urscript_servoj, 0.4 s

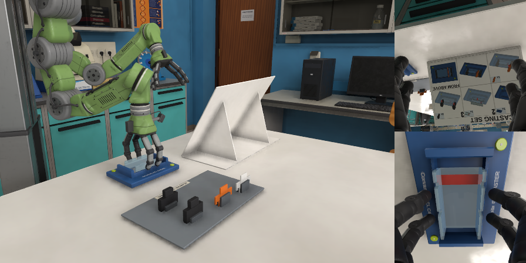R joints 42 -17 20 112 116 154 133, 297 -388 945, 0 1 -100, 51 -86 -1, 72, tips 18 -44 146, 18 44 146, -18 44 146, -18 -44 146. L joints -10 -14 55 91 152 141 -11, 484 18 1129, 24 -48 -85, 93 35 7, 126, tips 18 74 147, 18 -74 147, -18 -74 147, -18 74 147. Torso joints 842. Base. Camera 179 -1302 1297, 30 91 -28, 95 -31 0
servoj([0.7304, -0.2944, 0.3445, 1.9532, 2.0191, 2.6806, 2.3199]) # right
rq_move(110) # right
set_thumb([0.018, -0.044, 0.146]) # right
set_index([0.018, 0.044, 0.146]) # right
set_middle([-0.018, 0.044, 0.146]) # right
set_ring([-0.018, -0.044, 0.146]) # right
servoj([-0.1709, -0.2451, 0.9675, 1.5867, 2.6587, 2.4634, -0.1929]) # left
rq_move(0) # left
set_thumb([0.018, 0.074, 0.147]) # left
set_index([0.018, -0.074, 0.147]) # left
set_middle([-0.018, -0.074, 0.147]) # left
set_ring([-0.018, 0.074, 0.147]) # left
set_torso([0.842])
set_base([0.000, 0.000, 0.0000])

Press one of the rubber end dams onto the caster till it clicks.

servoj([0.7294, -0.3408, 0.4586, 1.9240, 1.9150, 2.7973, 2.2170]) # right
rq_move(107) # right
set_index([0.018, 0.045, 0.146]) # right
set_middle([-0.018, 0.045, 0.146]) # right
set_ring([-0.018, -0.045, 0.146]) # right
set_base([0.000, 0.000, 0.0003])
